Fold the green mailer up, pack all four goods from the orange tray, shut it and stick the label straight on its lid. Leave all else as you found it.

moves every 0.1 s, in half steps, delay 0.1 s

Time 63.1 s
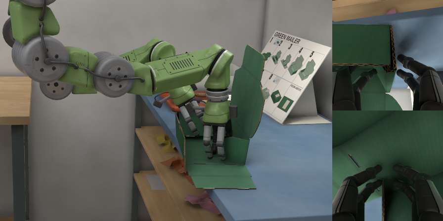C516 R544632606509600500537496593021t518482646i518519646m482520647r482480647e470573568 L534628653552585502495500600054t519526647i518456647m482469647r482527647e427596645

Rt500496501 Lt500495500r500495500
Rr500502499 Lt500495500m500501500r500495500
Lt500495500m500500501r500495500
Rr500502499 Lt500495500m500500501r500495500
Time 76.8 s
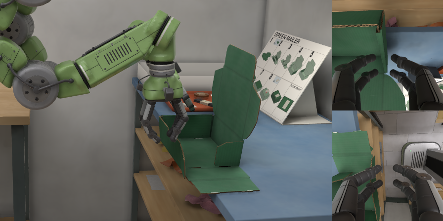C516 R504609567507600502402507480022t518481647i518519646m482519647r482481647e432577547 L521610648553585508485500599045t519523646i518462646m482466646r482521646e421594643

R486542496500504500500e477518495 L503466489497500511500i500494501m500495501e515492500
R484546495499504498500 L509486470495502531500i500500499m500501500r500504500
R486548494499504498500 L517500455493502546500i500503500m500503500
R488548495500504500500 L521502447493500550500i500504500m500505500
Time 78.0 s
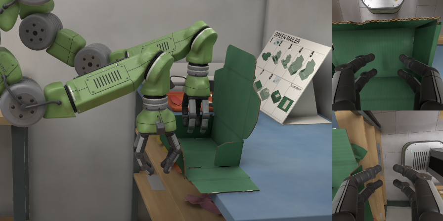C516 R502629566507600501402507484022t518481647i518519646m482519647r482481647e425585545 L528625625499600500485500599047t519530647i518467647m482469647r482530646e454581637

L499558498
L498552501
L496540501
L494526502
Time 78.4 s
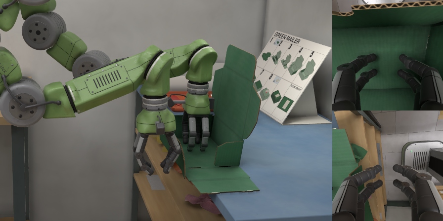C516 R501629566507600501402507484022t518481647i518519646m482519647r482481647e425585545 L528633625500600500485500599045t519531646i518470646m482470646r482530646e454585637

Lr500500501
hold
hold
Li500499501m500499501r500500501
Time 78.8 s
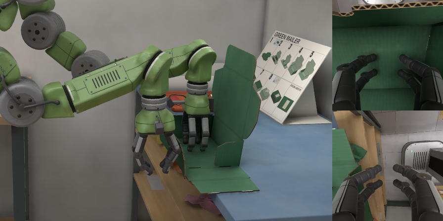C516 R501629566507600501402507484022t518481647i518519646m482519647r482481647e425585545 L528633625501600500485500599045t519531646i518470646m482470646r482531646e454585637

R503500501
R505500503
Lt499499501i500499502m500498501
R503500503
Lr500500502
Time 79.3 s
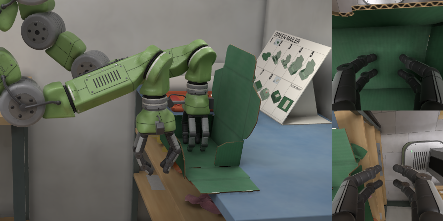C516 R501629566507600501402507484022t518481647i518519646m482519647r482481647e426585545 L528633625501600500485500599045t519531647i518470646m482470646r482530646e454585637

hold
R506500500
R530502495500496500500 Li500498501
R553502490500492500500
R565502494500492500500 Lr500501501
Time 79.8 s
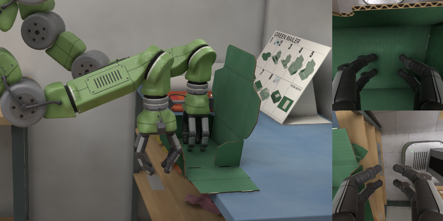C516 R505629566507600501402508482022t518481647i518519646m482519647r482481647e430586547 L528633625501600500485500599044t518530647i518470647m482470647r482530647e454585637

R564502503500492500500
R557502522 Lm500498500
R546500540r500499500
R528500554 Lt500499500
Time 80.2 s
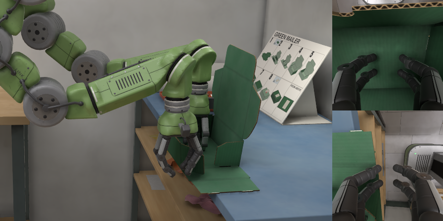C516 R517629568507600502403507478022t518481647i518519646m482519647r482482647e442586550 L528633625501600500485500599044t518531647i518470646m482470647r482530647e454585637

R511500562
R498500566r500499500 Li500497502m500498501
R490502568r500499500
R488500569
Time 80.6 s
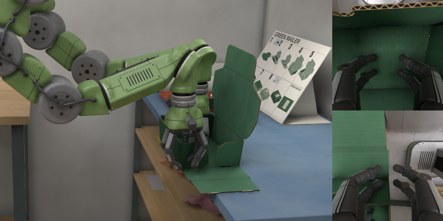C516 R518629580507600501403507478022t518481647i518519646m482519647r482481646e445585553 L528633625501600500485500599045t518531647i518470646m482469647r482530647e454585637

R489500558 Lr500501501
R500500515
R515502466
R520502437 L494528502r500502501
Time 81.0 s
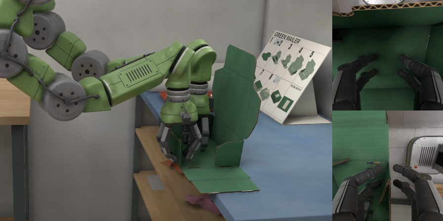C516 R517629587508600501403508478022t518481647i518519646m482519647r482479647e445584554 L528633625501600499485501599044t518530647i518470647m482469647r482530647e454585637

R518502431r500502500 Lt500499499i500497501m500498500
R516500432
R514500433r500501500 Li500496501
R513500433
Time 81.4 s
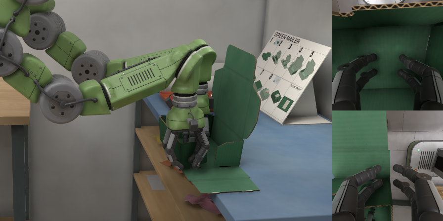C516 R521629573507600502403508478022t518481647i518519646m482519647r482481647e445585551 L528633625501600499485501599043t518530646i518470646m482470646r482531646e454585637

R510502438 Lt500501501
R506502460
hold
Li500495502
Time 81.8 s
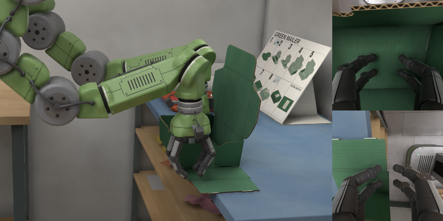C516 R522629563507600502403508478022t518481647i518519646m482519647r482481647e444585549 L528633625501600500485501599043t518529646i518470646m482469646r482531646e454585637

Lt500502501
Lr500502502
Lm500498501
R497500499500506487500t500495500i500506500m500505500r500494500
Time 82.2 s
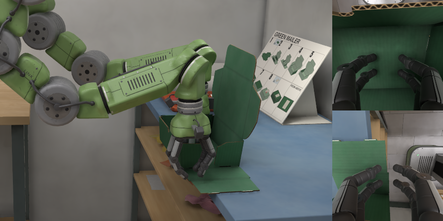C516 R522629563507600502403508478022t518481647i518519646m482519647r482481647e444585549 L528633625501600500485500599043t518529646i518470646m482469646r482531646e454585637

R492496496502518466500t500489500i500512500m500511500r500489500 Lt500503501
R487492493503526449500t500484500i500516500m500516500r500484500 Li500494502
R485490492503530442500t500482500i500518500m500519500r500482500
R486490494503530442500t500486500i500515500m500515500r500485500
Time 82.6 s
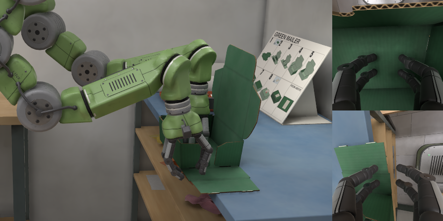C516 R521628562533595501406533491047t518468647i518531647m482531647r482469647e425591546 L528633624501600500485500599043t518530647i518470646m482470647r482531646e454585637

R487490493503530442500 Lt500503501
R489492493502530441500
R489494493502530441500 Lt500504501i500493502
R490494495502530441500
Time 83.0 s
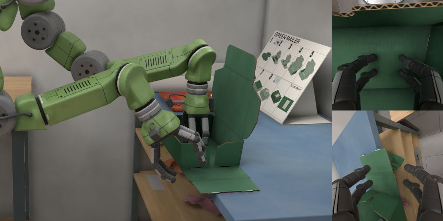C516 R519625560567574491427567511070t518457647i518543647m482543647r482458647e405590536 L528633625501600500485500599043t518529647i518470646m482470647r482531647e454585637

R490494495502530441500
R492500500503528442500
R495508506502524447500
R500528515501518458500 Lt500505501
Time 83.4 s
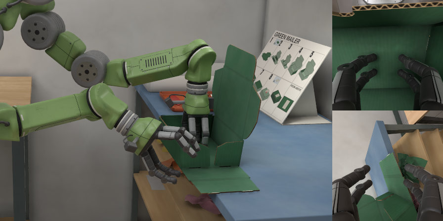C516 R517623558587543477463589524070t518457647i518543647m482543647r482457647e404591523 L528633625501600500485500599043t518530647i518470646m482470647r482531647e454585637

R510560524501510477500
R527564527 Li500492503
R551536522
R552500511501498497500
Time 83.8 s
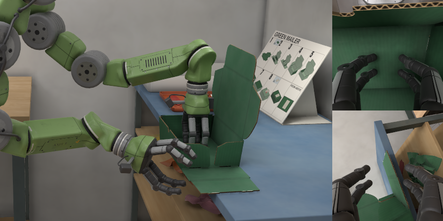C516 R520632562591529471478594527070t518457647i518543647m482543647r482457647e412596528 L528633624501600500485500599044t518530647i518471647m482470647r482531647e454585637

R529472497505492488500 Li500491502m500497500
R505460488506486473500
R494460487506480458500 Lm500498500
R494462489506478458500 Lt500504500
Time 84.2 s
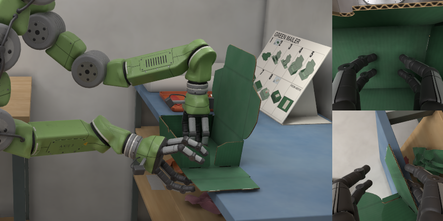C516 R525627562596518478489595529070t518457647i518543647m482545647r482457647e407595528 L528633624501600500485501599044t518531647i518470647m482468647r482531647e454585637

R499458490506480471500m500496500 Li500490501
R505450488503486484500m500493500 Li500490502m500501500
R508442487503492495500m500492500 Lr500501502
R511440488503496503500m500491500 Lt500497500i500503500m500506499r500495500
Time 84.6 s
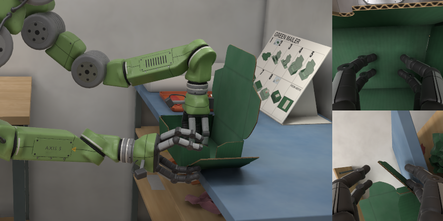C516 R525617559600501490502595531070t518457647i518543647m482547647r482457647e399593529 L528633625501600500485501599047t518533647i518470646m482467647r482531646e454585637

R513440494505498509500m500492500 Lt500490498i500512497m500514497r500486497
R515448500510504518500m500494500 Lt500485496i500521494m500522494r500479494
R518462503517508533500m500495500 Lt500485496
R519474507522512543500 Lt500491499i500507499m500505499r500495499
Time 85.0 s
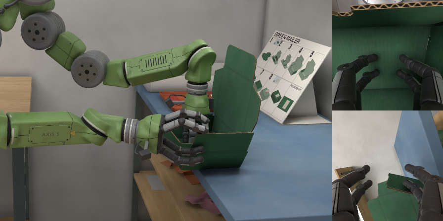C516 R527606558599511490494593536070t518457647i518543647m482541646r482457647e398589530 L528634625500600501485499599030t518528645i518482643m482483643r482517643e454585637

R519480509524512549500m500498500 Lt500504503i500484504m500484504r500517504
R518482511525512553500 Lt500508504i500481505m500482505
R515484514528512554500m500501500 Lt500511505i500483504m500484504r500516504
R514486519527514552500 Lt500510504i500486503m500487503r500512503
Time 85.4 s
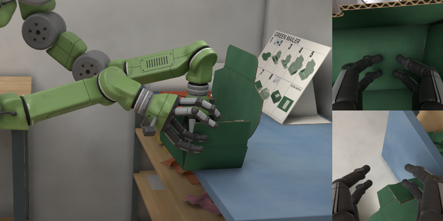C516 R530602559588546486467579552070t518457647i518543647m482539647r482457647e409587537 L529634624500600501485499599032t518526645i518478644m482477645r482524645e454584636

R516488518529516552500m500502500 Lt500510504i500488503m500488503r500510503
R517492520529518552500m500502500 Lt500510503i500489502m500489502r500509502
R515498522530520549500m500503500 Lt500510503i500490502r500509502
R514502523530522547500 Lt500511502
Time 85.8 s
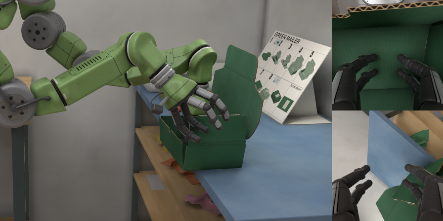C516 R532601563565575490451552570070t518457647i518543647m482541647r482457647e428583546 L529633624501600500485500599041t519527647i518470646m482470646r482529646e454584636

R512506524530524547500m500503500 Lt500512502r500508501
R510506526530526547500 Lr500508501
R510508526531526545500 Lt500513502
R507506523526522536500m500502500 Lm500496501
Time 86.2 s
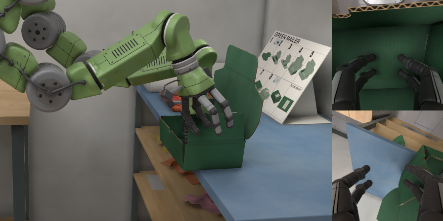C516 R533602568536593499453519586070t518457647i518543647m482543647r482457647e445574550 L529633624501600500485500599043t519528647i518469646m482467647r482531646e454584637

R503504516515514521500 Lt500513501m500497501
Li500495501m500498501
R499502504501500502500
R501500502 Lm500499501r500505501
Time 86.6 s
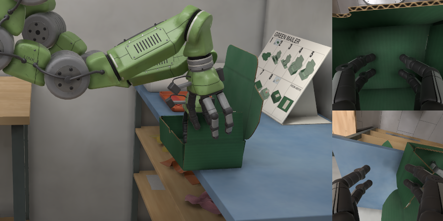C516 R534603570524597506459505591070t518457647i518543647m482543647r482457647e449570551 L529633624501600500485500599050t519533647i518468646m482466647r482532646e454584637

Li500496502m500500501
R505502509500502500500 Lt499507502r500504502
R510504524501504502500 Lt499506502i500497502m500501501
R514506539501508504500 Lt499505502
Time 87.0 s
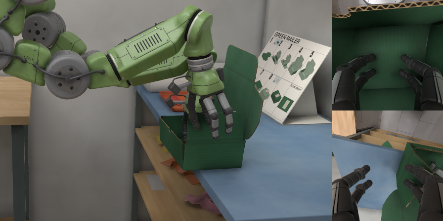C516 R534603571524597506459504591070t518457647i518543647m482543647r482457647e450570552 L529633624501600499485501599050t519534647i518468647m482467647r482532647e454585637

R517510547502514506500 Lt499504501m500502500r500503501
R515512548502518506500 Li500497501
R512516546502518508500 Lt499503501i500498501m500503500
R509520543502516506500m500501500e522500516 Lr500502501
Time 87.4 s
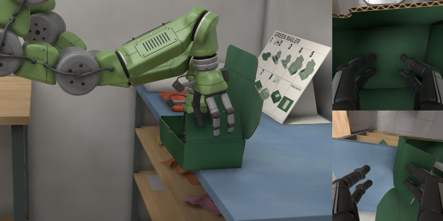C516 R537605579520598505469502595069t518457647i518542647m482544647r482457647e456568555 L529633624501600500485501599050t518534647i518468647m482467647r482532647e454584637

R506526540502512506500m500499500e517506515 Lt499502501m500504500
R501534535500506506500i500505500m500499500e511508513 Lt499501500m500504499
R499538530500502506500i500507501e507510510 Li500499501m500505499e490508503
R498540521499500504500i500508501 Lt499500500m500505499r500501501
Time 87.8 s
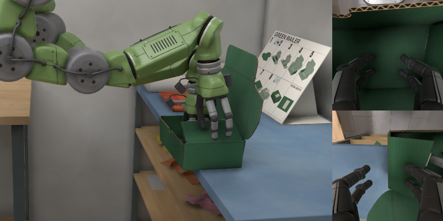C516 R537611586516599504475500597065t518457647i518538646m482543647r482457647e459569558 L529633624501600500485501599050t518533647i518467647m482468647r482532647e454585637

R499534511499500504500i500508501 Li500500501m500501500
R501528502i500506500 Lt500499500i500501500m500499500
R501526497499500503500i500505500 Li500502500r500502501
R501522497499500503500 Li500503500
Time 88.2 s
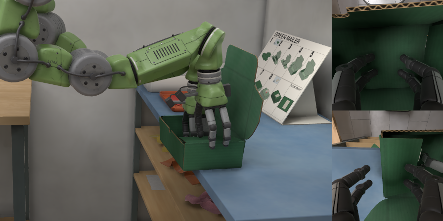C516 R537617588513599504475499597072t518457647i518545647m482543647r482457647e459571558 L529633624501600499485501599050t518532647i518466647m482471647r482531647e454585637

Ri500502500 Lt500499500
R502506499i500500501 Li500504501
Ri500498500 Li500505501m500499500
Lt500498500i500506501
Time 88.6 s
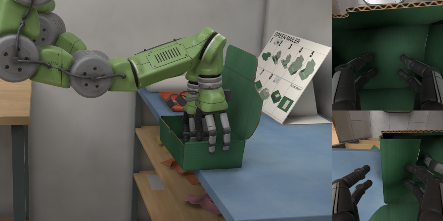C516 R537619588511599504475499597075t518457647i518548647m482543647r482457647e460571558 L529633624501600500485500599050t518532647i518466646m482470646r482531646e454585637

Ri500496500
R502504499 Li500507500
R503514495499502503500i500495501 Lt501497500
R504524492497502503500i500494500 Li500508500
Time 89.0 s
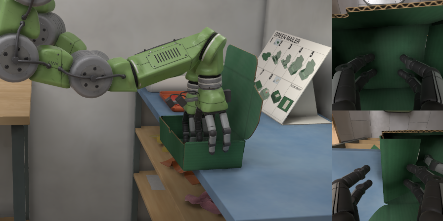C516 R537620588511599504475499597074t518457647i518547646m482543647r482457647e460571558 L529633624501600499485501599050t518532647i518466647m482470646r482531646e454585637

R505528490497500503500i500493500 Lt501496500i500509500
R505526488497500505500i500492500
R505524484 Li500510500
R504522486499500498500i500493500 Lt500496500
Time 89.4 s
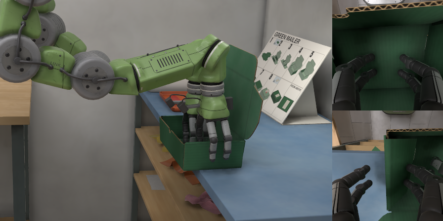C516 R538624585508600502476499597072t518457647i518545646m482543647r482457647e462572558 L529633624501600499485501599049t519532647i518466647m482470646r482531646e454585637

R500514492503500484500 Li500511500
R493508498506500473500
R490506501506500467500 Lt500495500i500512499
R490506503506500465500
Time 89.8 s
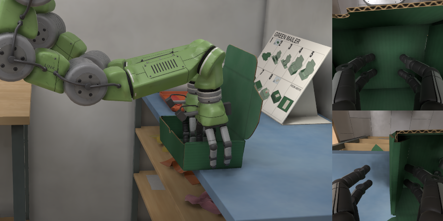C516 R538627584520598506476499597069t518457647i518541646m482543647r482457647e452578554 L529633624501600499485501599049t519532647i518467647m482470646r482531647e454585637

R492504502508500466500i500497501 Li500513499
R492504502508500466500i500498501
R492506502508500466500 Lt500496500i500506500
R492504502506500471500i500499500 Li500503500
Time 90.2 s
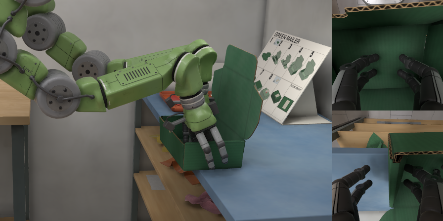C516 R536627584542590511476499597068t518457647i518541647m482543647r482457647e438584550 L529633625501600500485500599038t519530647i518476646m482469646r482530646e454585637

R496502501503498482500 Li500501500
Ri500499500 Li500499500
Li500498501
Ri500499500 Li500497501r500504502
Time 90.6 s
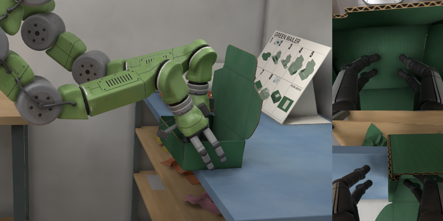C516 R536627585551585513475500597069t518457647i518542647m482543647r482457647e433585548 L529633625501600500485500599038t519530647i518476646m482469646r482529646e454585637

R501502502t500504500m500495500r500504500 Li500496501m500501501
Rt500505500i500500499r500505500 Li500495501r500505502
Rm500495500 Li500494501
Rt500505500m500495500r500505500 Li500493501
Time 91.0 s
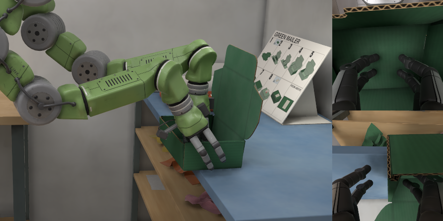C516 R536627585552585513475500597066t518460647i518543646m482539647r482460647e433585548 L529633625501600500485500599039t519530647i518475646m482469646r482529647e454585637

Rt500505500i500499500m500495500r500505500 Li500492501r500506502
Rt500505500m500495500r500505500 Lt499497499i500492501r500506501
Rt500505500i500499501m500495500r500505500 Li500492501r500507501
Rt500505500m500495500r500505500 Lt499498499m500502500
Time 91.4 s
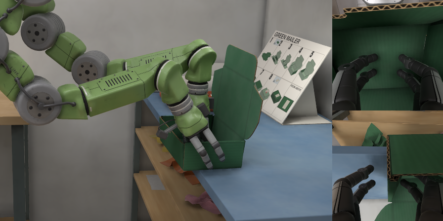C516 R536627585552585513475500597062t518466647i518544646m482534647r482466647e433585548 L529633625501600500485500599042t518529647i518472646m482469647r482529647e454585637

Rt500505500m500495500r500505500 Lt500499500i500492502m500502501
Rt500506500i500499500m500501500r500506500 Lr500507502
Rt500506500i500500499m500501500r500506500
Rt500506500i500500499r500506500 Lt500500501i500492502r500507502
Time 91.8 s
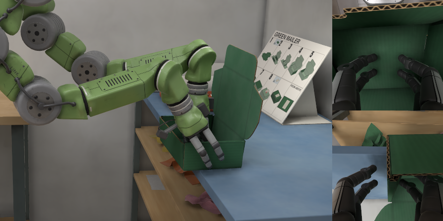C516 R536627585552585513475500597055t518472647i518544647m482533647r482471647e433585548 L529633625501600500485501599042t518529646i518471646m482470647r482530646e454585637

Rt500506500i500499500r500506500
Rt500506500i500499501r500506500 Li500492502r500507502
Rt500506500r500506500 Li500492501m500501500
Rt500506500r500506500 Lt500501500i500491501
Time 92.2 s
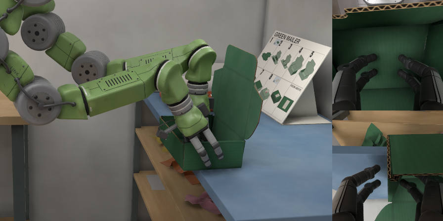C516 R536627585552585513475500597049t518480647i518545646m482534647r482478647e433585548 L529633624501600500485501599043t518529646i518470646m482470647r482530646e454585637

Rt500506500i500499500r500506500
Rt500506500i500500499r500506500
Rt500506500i500500499r500506500 Lr500507502
Rt500506500i500499500r500506500 Lt501502501m500500501
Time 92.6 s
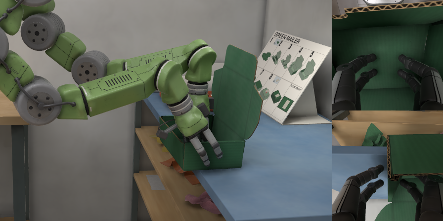C516 R536627585552585513475500597042t518487647i518545646m482534647r482485647e433585548 L529633624501600500485500599044t518529646i518469646m482470647r482530646e454585637

Rt500506500i500499501r500506500 Li500493502r500508502
Rt500506500r500506500
Rr500506500
Rt500504498i500494500m500494499r500506497 Lt500502501m500499500
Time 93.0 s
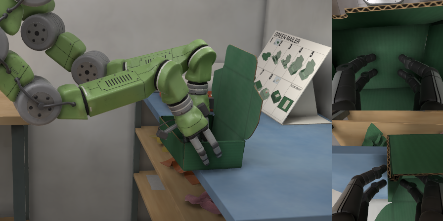C516 R536627585552585513475500597036t518493647i518546647m482534647r482492647e433585548 L529633624501600500485501599045t519530646i518469646m482470647r482530646e454585637

Rt500515491i500473496m500474493r500522487
Rt500526482i500454487m500457482r500535474 Lt500502501
Rt500529479i500453483m500454478r500539469 L493510504
Ri500468488m500462481 L493468504t500502501
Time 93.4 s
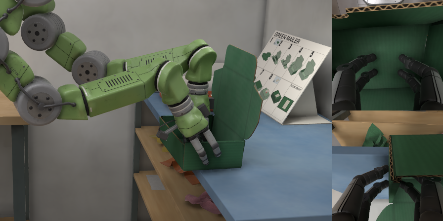C516 R536628584551585513475500597009t518500644i518525644m482521644r482499643e433585548 L529633624501600500485500599045t519530647i518469646m482470647r482531647e454585637

Rt500521484i500481493r500531475 L496426501t500501500i500494502
Rt500519486i500482494m500468484r500529477 L504400492495498497500t500499500i500502500r500498500
Rt500514491i500490498m500476490r500522484 L510408472489498497500t500499499i500506499r500494499
Rt500512493i500492499m500479492r500520487 L528430441480494496500
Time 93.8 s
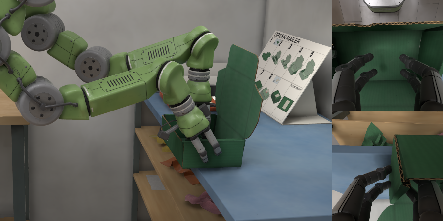C516 R536628585551585513475500597003t518503642i518522643m482520643r482502642e433585548 L529619624501600498484503599052t519532647i518464648m482470647r482536648e456578636

L542452420473492494500i500504499r500495499
Ri500490498m500477491 L550462411468492493500
Rt500513491i500487496m500475489r500522485 L549466409468492491500
L545470408470492493500
